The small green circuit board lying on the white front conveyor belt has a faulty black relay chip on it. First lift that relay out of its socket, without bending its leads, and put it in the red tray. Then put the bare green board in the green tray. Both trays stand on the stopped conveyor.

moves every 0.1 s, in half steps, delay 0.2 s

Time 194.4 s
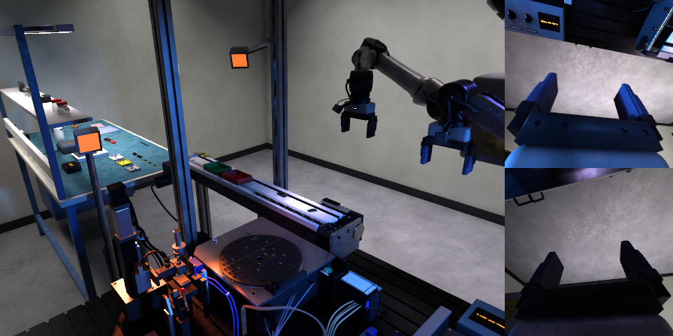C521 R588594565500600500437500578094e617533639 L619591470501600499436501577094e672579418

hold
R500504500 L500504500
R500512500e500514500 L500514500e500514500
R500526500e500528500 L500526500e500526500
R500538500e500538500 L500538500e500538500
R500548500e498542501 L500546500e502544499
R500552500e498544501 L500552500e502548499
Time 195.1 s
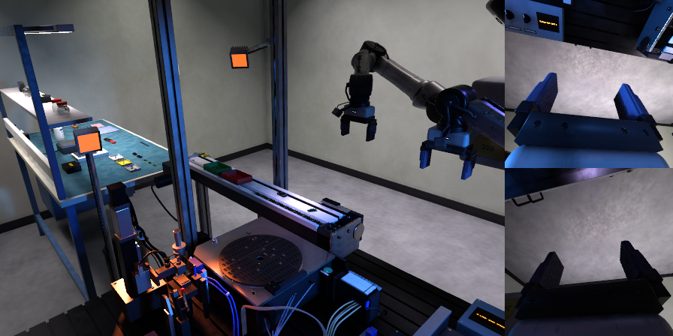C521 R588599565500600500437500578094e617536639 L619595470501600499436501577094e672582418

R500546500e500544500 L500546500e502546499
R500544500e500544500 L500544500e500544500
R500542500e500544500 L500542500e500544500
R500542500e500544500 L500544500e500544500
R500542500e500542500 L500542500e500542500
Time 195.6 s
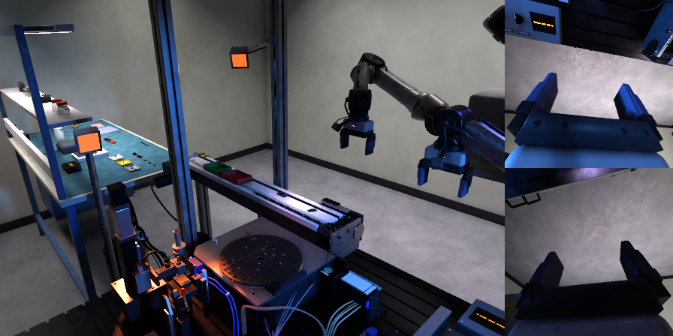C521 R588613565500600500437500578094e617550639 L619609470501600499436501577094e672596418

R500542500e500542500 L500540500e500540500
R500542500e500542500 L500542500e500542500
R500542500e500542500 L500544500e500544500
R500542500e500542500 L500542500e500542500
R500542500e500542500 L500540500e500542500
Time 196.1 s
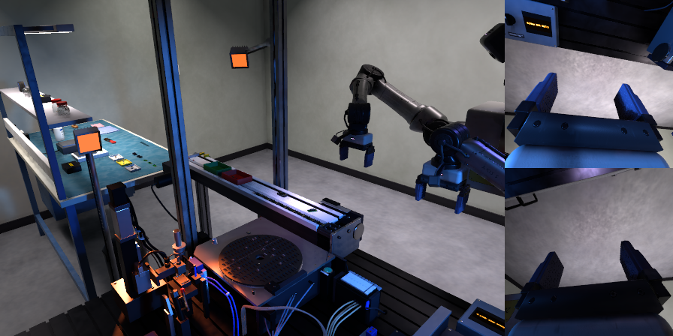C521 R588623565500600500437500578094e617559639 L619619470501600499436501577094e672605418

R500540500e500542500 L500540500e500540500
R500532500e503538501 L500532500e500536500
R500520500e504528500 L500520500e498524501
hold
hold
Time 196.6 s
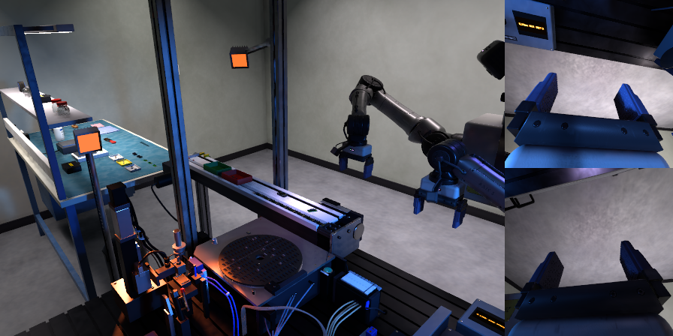C521 R588633565500600500437500578094e617571639 L619629470501600499436501577094e672617418

L500500500
hold
hold
R489502489500492500460
R474502478500482500460
R459504469500472500460
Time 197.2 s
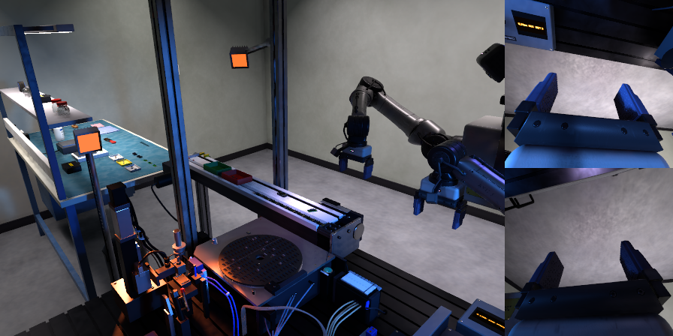C521 R588633565500600500437500577094e616572638 L619629470501600499436501577094e672617418

R450504462500466500500
R446504457500464500460
R444504458500464500460
R444504458498462501460
R443502456498462501460
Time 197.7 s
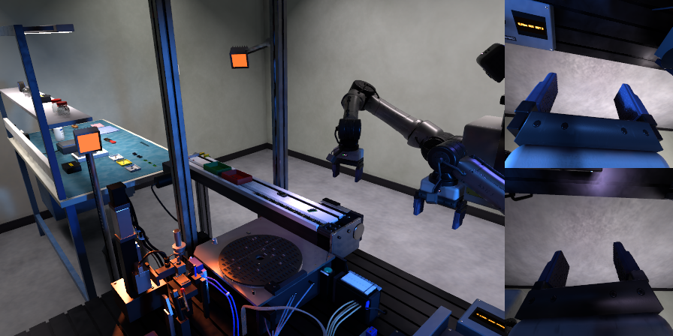C521 R576634556500600501418500557064e604573628 L619629470501600499436501577094e672617418

R443502456501462502500
R445504456501464502500
R446504457498464501500
R446504457498462501500
R446504457498462501500
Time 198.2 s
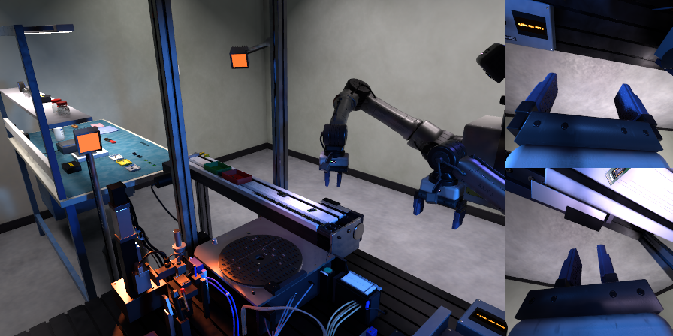C521 R561635544500600501403500525020e595569613 L619629470501600499436501577094e672617418

R448508457501464502500
R451516460501468502500
R455522464498474501500
R463520472498480501500
R473514481500486500500
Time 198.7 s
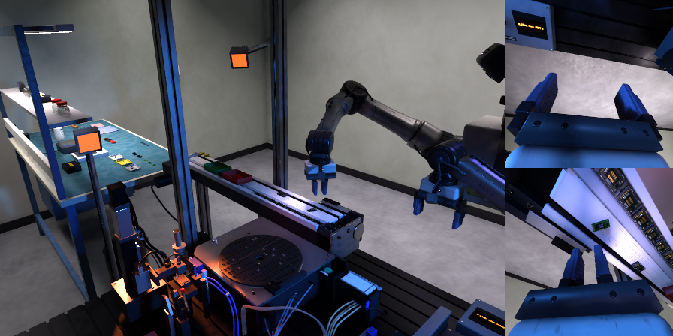C521 R547638533500600501400500493020e588571598 L619629470501600499436501577094e672617418

R487506488
R495502498
hold
hold
hold
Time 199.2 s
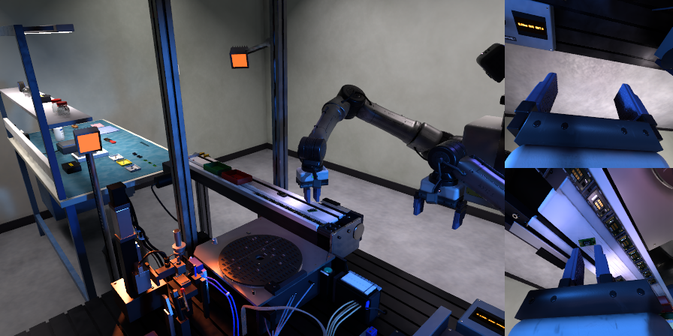C521 R542640529500600500401500484020e586572594 L619629470501600499436501577094e672617418

hold
hold
R504518500500498500500
R506536500
R506538500
R502528499
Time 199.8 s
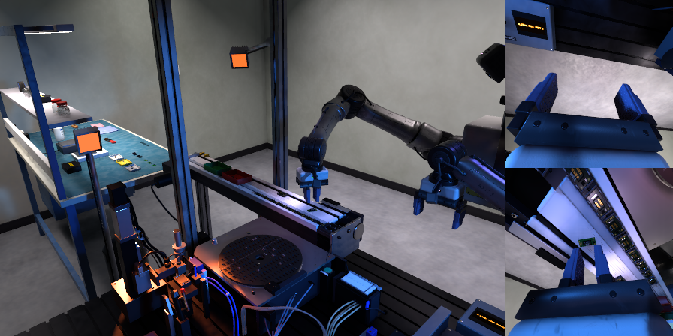C521 R542643529500600500401500484020e585573594 L619629470501600499436501577094e672617418

R500520500
R499514498
R500506500
R500502500
R500500500498500501497
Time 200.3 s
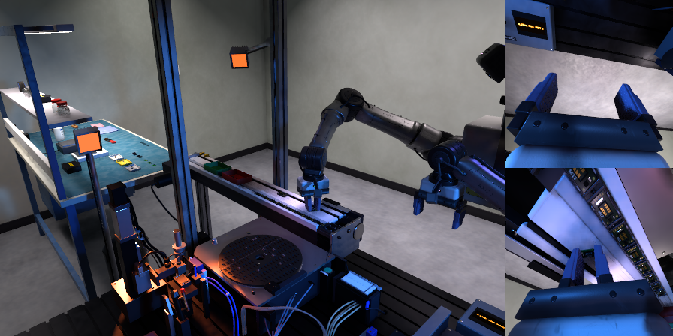C521 R543649529500600500401500484020e584575593 L619629470501600499436501577094e672617418

R500500500498500501496
R500500500500500500508
R500500500500500500508
R500500500500500500497
hold
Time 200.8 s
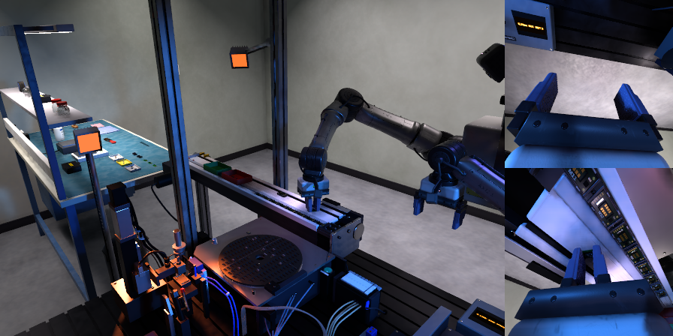C521 R543649529500600500401500484016e584575593 L619629470501600499436501577094e672617418

hold
R499500498500500500497
hold
R500500500
hold
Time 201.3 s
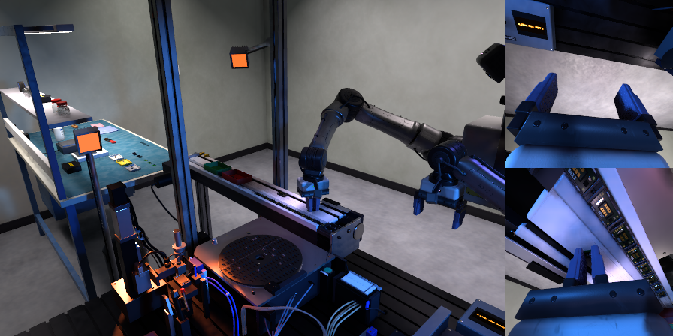C521 R543649529500600500401500484011e584575593 L619629470501600499436501577094e672617418

hold
hold
R500496500 L500500494500502500460
R500490500 L500500489500506500460e509488490
R500486500e502494499 L498498484500508500460e512478487
R500480500e507492501 L499498481500510500500e514478486
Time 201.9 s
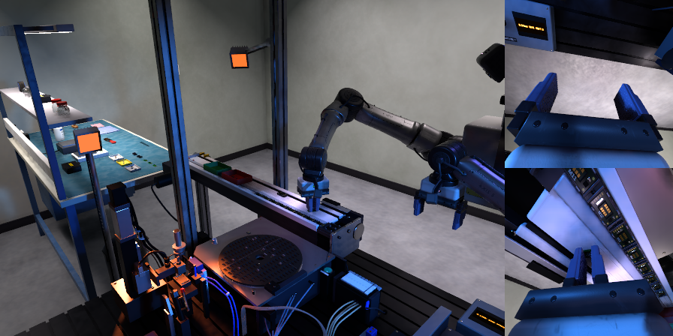C521 R543648529500600500401500484011e584574593 L619629469501600499437501578094e673616417

R501466502 L499500477500512500460e515482483
R504448505501502502500e507484501 L499498472500514500460e518480482
R521452513500512500500e518482523 L498498468500514500460e520474481
R540470523500524500500 L500500468500516500460e522472480
R552482531500532500500 L500496470500516500460e523464482
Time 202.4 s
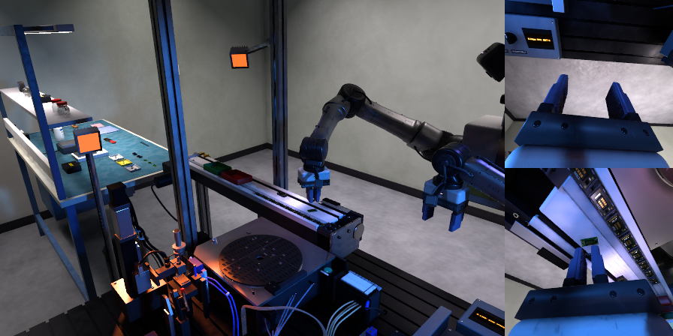C521 R543639530499600500401499485011e586571594 L618629463501600499446501584059e676612414

R555490534502536499500 L500498468500516500500e525466481
R557494533501536497500 L497496467500516500500e522468485
R559494532500536500500 L497494467500516500500e521464487
R559496534500536500500 L498498468500516500500e521470489
R560494536502536499500 L499498470500516500500e518480491
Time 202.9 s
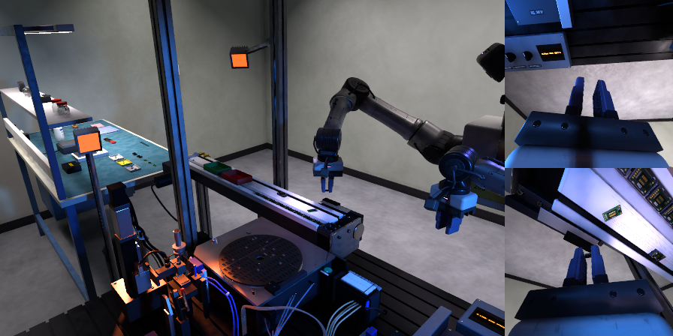C521 R558635538500600500401500516011e593567606 L618628455501600499459501591015e682603409

R558494537501536497500 L499498470500514500500e514488492
R556494535499536498500 L499496470500514500500e515488489
R558494535500536500500 L499498472500512500500e514486492
R560492536502536499500 L498498475500512500500e513486495
R558496535501536497500 L497500477500510500500e509494496
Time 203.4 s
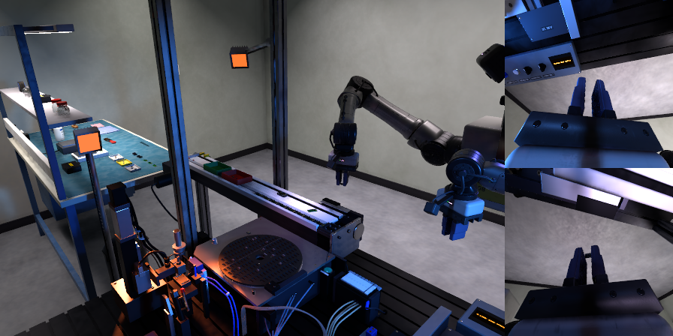C521 R575633548499600500414499550011e603568622 L618628446501600499473501596015e687597406

R554494532499534498500 L499496481500508500500
R548494528500530500500 L498498486500508500500
R542496524502526499500 L499500487498508501500
R534498519502520499500 L501500491
R522498512500512500500 L500500494500502500500
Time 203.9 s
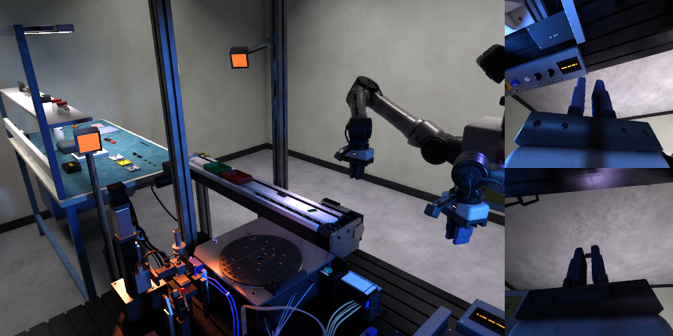C521 R588632556500600500431500572011e610570631 L617627441501600499480501598015e689596405

R511500506500506500500 L498498496500502500500
hold
R500500500
hold
hold
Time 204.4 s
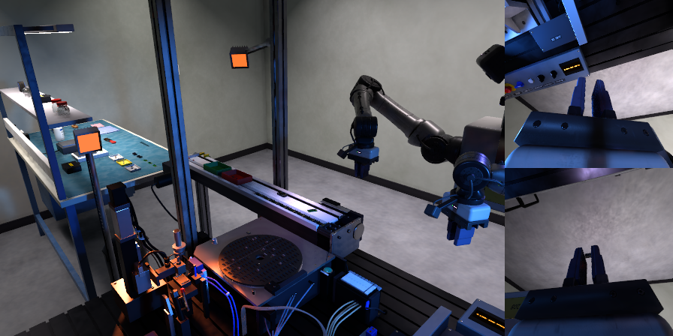C521 R592632558500600500437499577011e614569634 L617627440500600499482501598015e689597405

B500495500
B500487500
B500477500
B500468500
B500460499
B500453499
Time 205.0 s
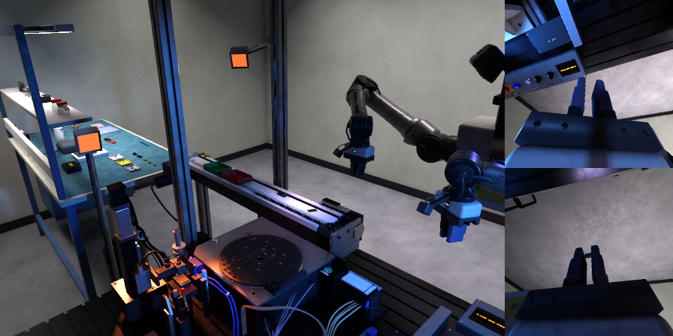C521 R587632565500600500437500577011e608569641 L612627446500600499482502598015e684597412

B500446500
B500440500
B501435500
B501432499
B500430499
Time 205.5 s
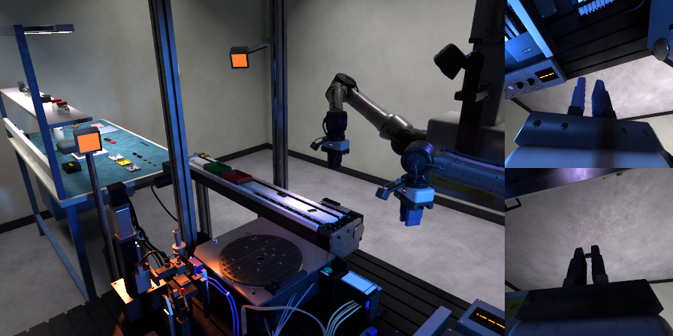C521 R568632588500600500437500577011e589569664 L593627469500600499482501598015e665597434

B500430499
B500430500
B500432500
B501435500
B501439499
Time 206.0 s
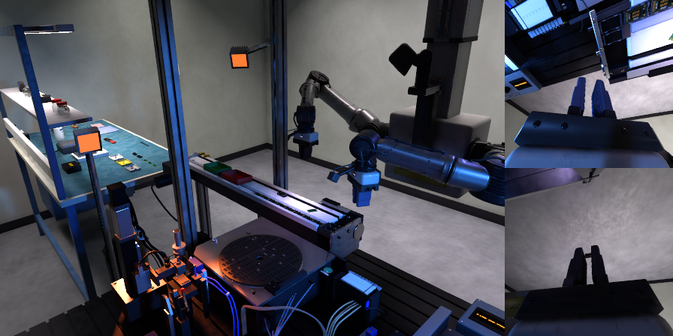C521 R544632617500600500437499578011e566569693 L569627499500600499483501598015e641597463

B500445499
B500451499
B500459500
B500467500
B500475500
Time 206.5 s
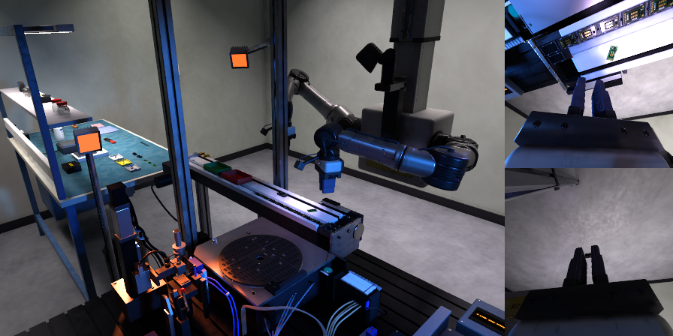C521 R526632639500600501437499578011e548569715 L550627521500600499483501598015e622597485

B500484500
hold
hold
hold
R484502483498500501500 L500506500 B500499500
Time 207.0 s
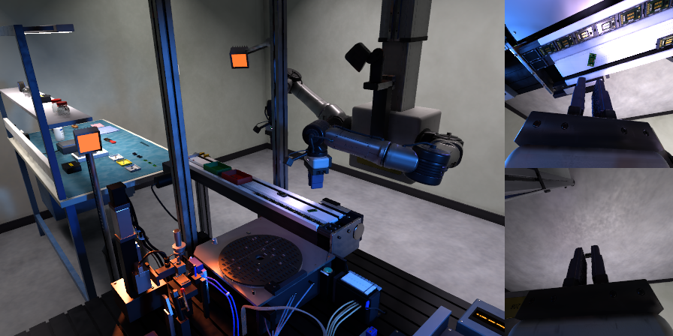C521 R521632645500600500437500578011e543569720 L546627526500600499483502598015e617597491

R463500468499500503500 L498514505
R442498449497500503500 L495520504
R432500435495500504500 L496522500
R427502429494500507500 L499526498
R423502430494500507500 L499528503
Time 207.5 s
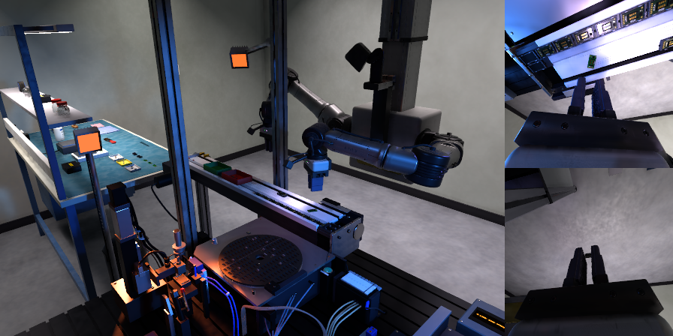C521 R511632635498600498437500578011e535565710 L545631527500600498483502598015e617599491

R423502430496500506500 L497526503
R424502428496500506500 L497524503
R430504425495500504500 L498522501
R435506427495500504500 L499520503
R445508436 L499516503500498500500
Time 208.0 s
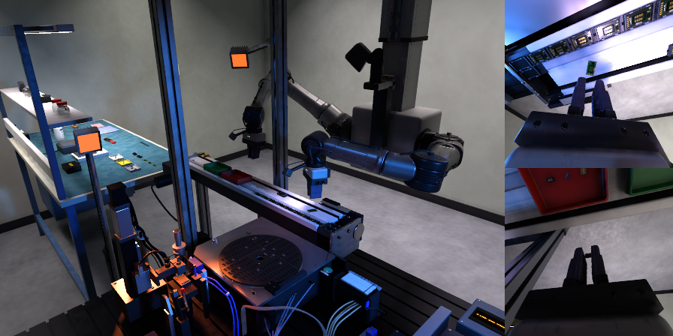C521 R491633615494600495437500578011e525561688 L545638527501600498483502598015e616602490

R456510447497500503500e474512444 L499514503
R468510459e475522465 L498512501
R478508472e483520479 L498508501
R488504488 L500504500
hold
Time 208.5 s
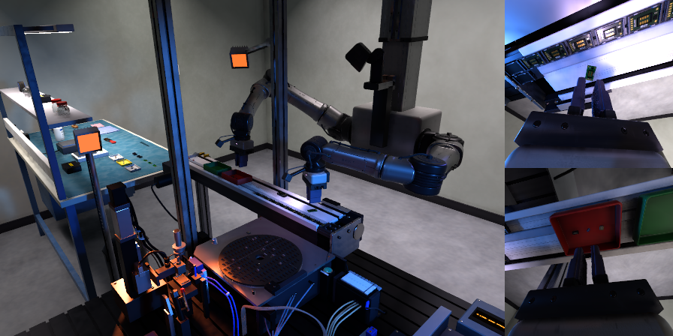C521 R481636602492599493437500578011e518565674 L544641528501600498482502598015e616604490

hold
R498500501
hold
hold
hold
R496522502 L499518503502502499500
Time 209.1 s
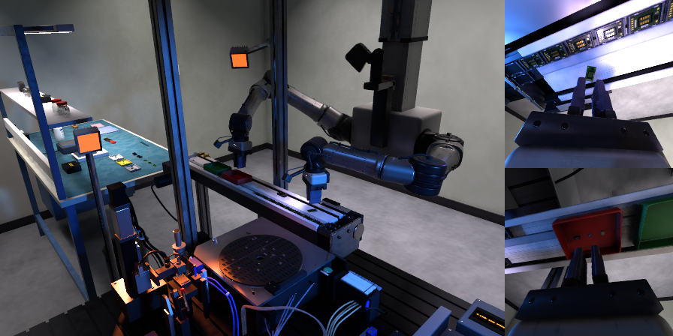C521 R480636602492599493437500578011e518565674 L544641528501600498482502598015e616605490

R493544505 L498536505
R493550505 L498540505
R496540502500498500500 L499530503
R497528499 L499522498
R497520499 L499514498
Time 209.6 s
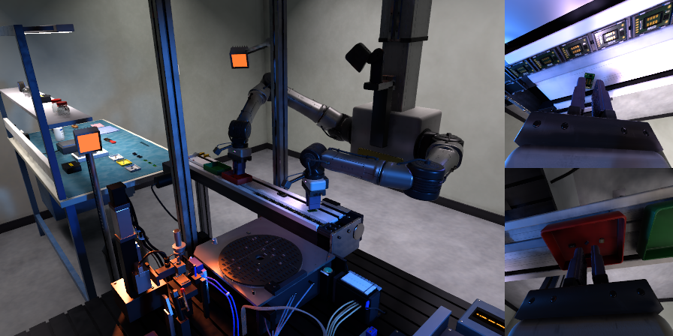C521 R479645602492599493437500578011e515568673 L544648529501600499483501599015e615609490

hold
L500502500
R500500500501500502505 L500502500500502500497
L500502500500502500508
R500500500500500500500 L500502500500500500500
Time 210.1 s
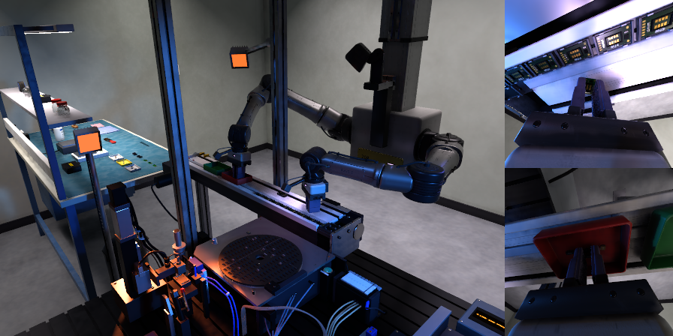C521 R478648602491599493437500577011e515569672 L544650528501600499483501599015e616610490

hold
L500504500500500500508
L500502500500500500497e500494500
L500502500500500500497
hold
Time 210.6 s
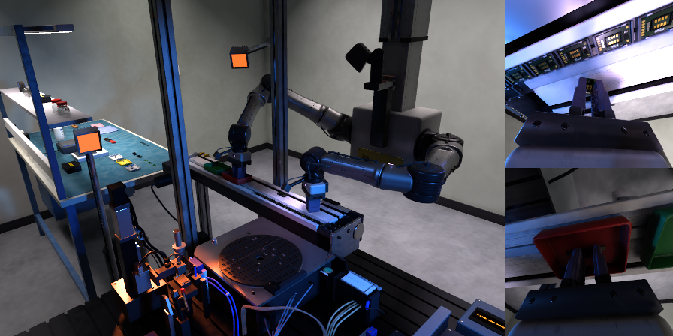C521 R478648602491599493437500577016e515569672 L544650528501600499483501599012e616609490

L501502502500500500497
hold
hold
L500502500500500500508
hold
hold
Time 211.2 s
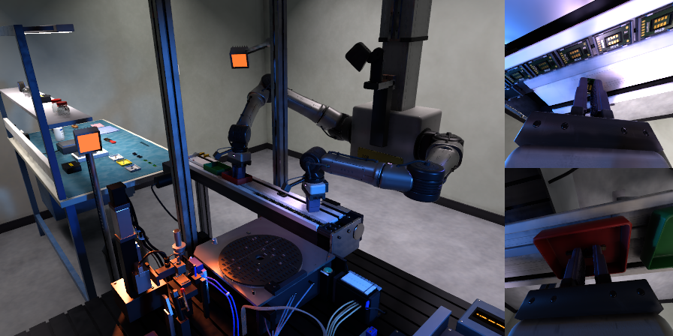C521 R478648602491599493437500577016e515569672 L544650528501600499483501599010e616609490

hold
hold
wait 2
R503480501 L500476500
R504460505 L506450500
R508442510 L525438498500496500500
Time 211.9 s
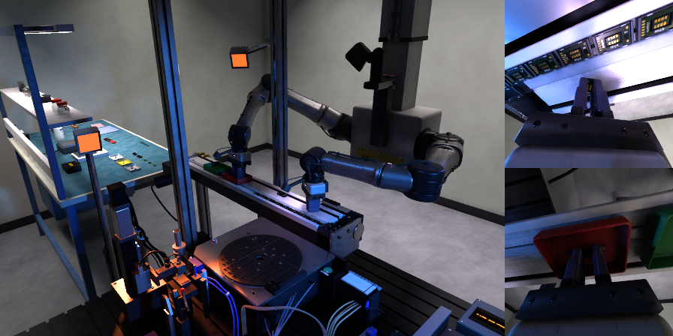C521 R478647602491599493437500577016e515569672 L544650528501600499483501599009e616608490

R515440515500500500530 L552448495499490498500
R532452530501500497500 L581464492500484500500
R547472545503500497500 L601484488502480499500e581488455
R560486560503500497500 L610494489502478499500
R566492565503500497500 L611496490501478497500
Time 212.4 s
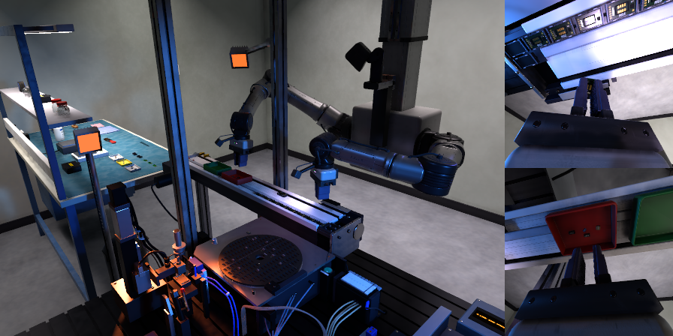C521 R483634607492599494437500577020e520564682 L557637527500600499475501597009e628602483

R567494567504502494500 L611496490501478497500
R565494568504502494500 L610494489499478498500
R566496565504500494500 L609492487499478498500
R566498564505500496500 L610490489501478497500
R563498563505500496500 L610490489502478499500
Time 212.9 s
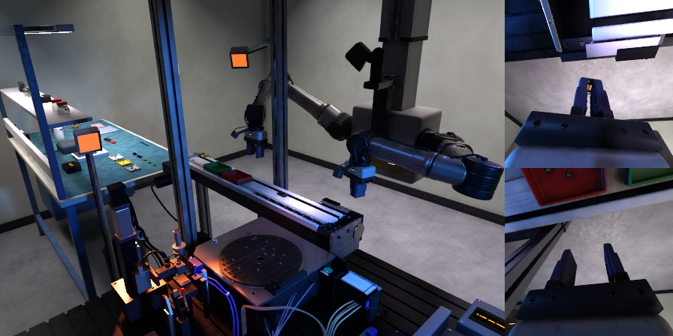C521 R500631625495600496437500578046e529567703 L586636524500600499456501590009e653602475

R560496560505500496500 L609492487500478500500
R552498552505500496500 L601496488499482498500
R543498545503500497500 L588498492501484497500
R532498534503500497500e515544537 L564498493501488497500
R523498523 L543496495500492500500e553498508
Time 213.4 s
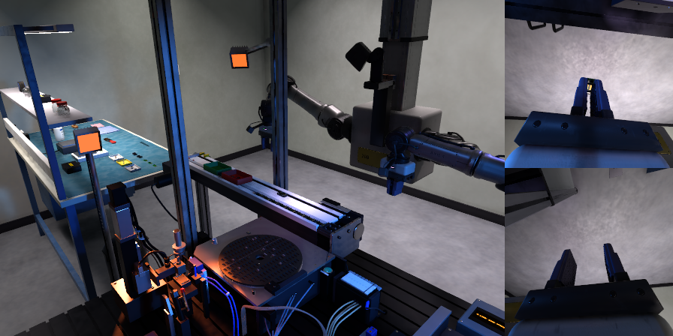C521 R516630640498600499437500577046e536578720 L614634522501600499440501580009e680603474

R511498511 L523496497500496500500
hold
L500502500
hold
R501500502
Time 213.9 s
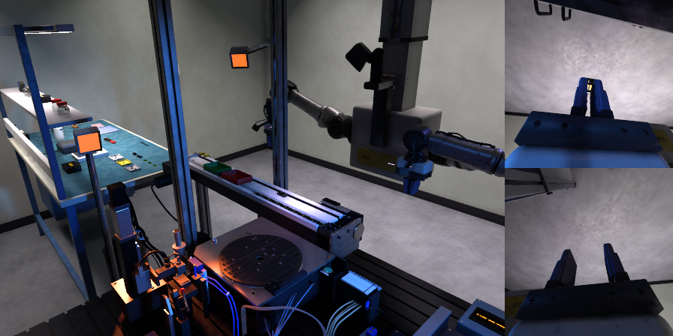C521 R520630644499600500437500577046e537582723 L622633521501600499436501577009e688602475

B500498500
B500493500
R498500501 B501486500
B501480500
B500475500
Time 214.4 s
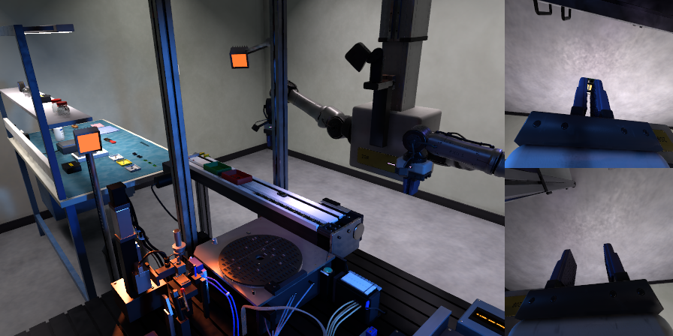C521 R519630645500600500437500578046e535582725 L621633522501600499436501577009e686603477

B500470500
B500464500
B500459499
B501455499
B501451500
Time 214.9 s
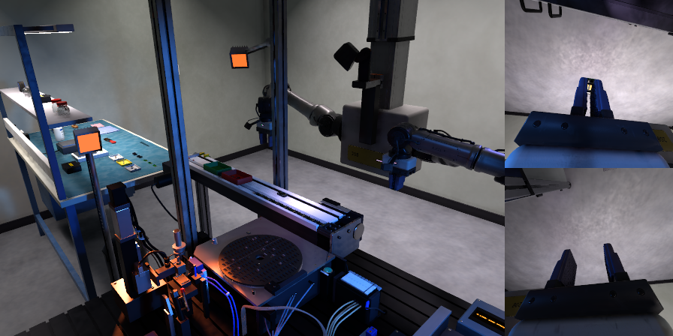C521 R510630656500600500437500578046e528582735 L612633532501600499436501577009e678603487

B500446500
B500442500
B501439499
B501436499
B500433500
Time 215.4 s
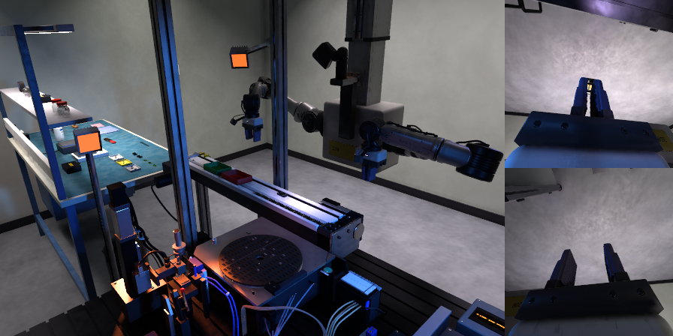C521 R493630677500600500437500578046e510582756 L595633553501600499436501577009e660602508

B500430500
B501428499
B501427499
B501426500
B501425500
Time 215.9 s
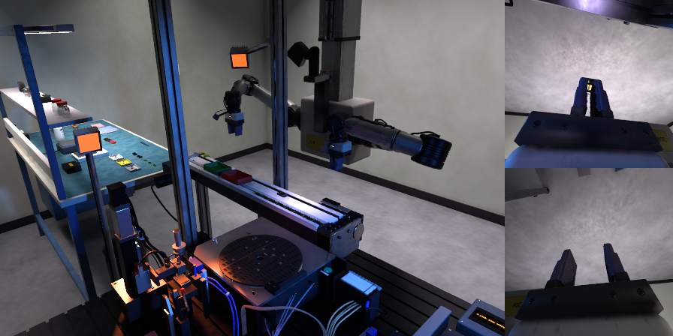C521 R470630705500600500437500578046e487582784 L571633582501600499436501577009e637602535

B501424499
B501424499
B501425500
B501426500
B501428499
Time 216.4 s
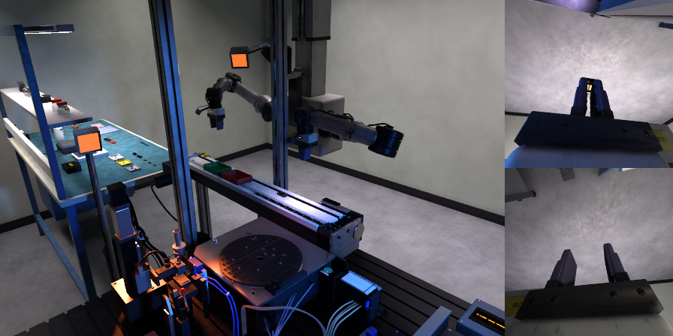C521 R441630740499600500437500578046e457582822 L542633616501600499436501577009e605602572

B501430499
B501432500
B501434500
B501437500
B501441499
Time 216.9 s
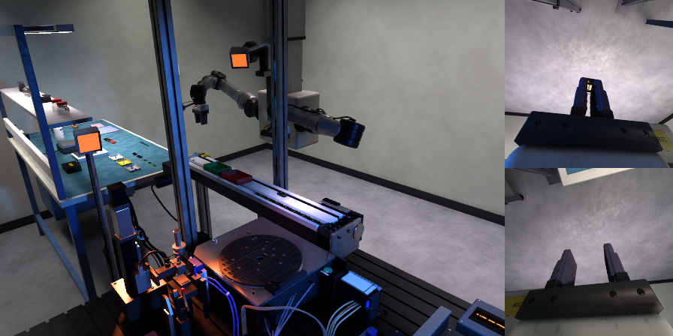C521 R419630766499600500437500578046e437582845 L520633642501600499437501577009e586602596

B501444499
B501448500
B501453500
B501458500
B500463499
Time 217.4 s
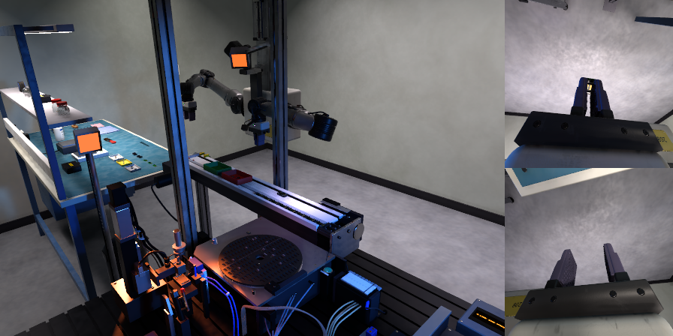C521 R397630792499600500437500578046e414582873 L499633668501600499437501577009e562602623

B500468500
B501473500
B501478500
B500484500
B500489500
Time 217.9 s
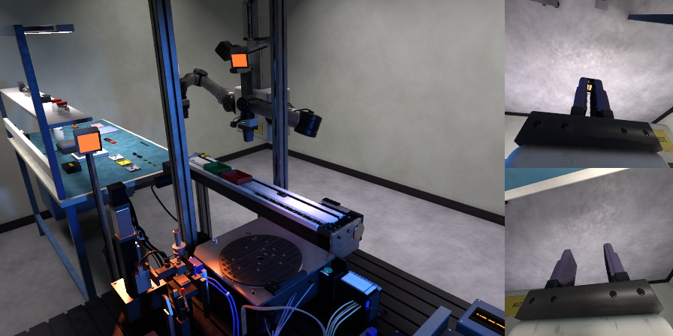C521 R387630805500600500438500578046e405582884 L488633681501600500437501577009e553602634

hold
hold
hold
hold
hold
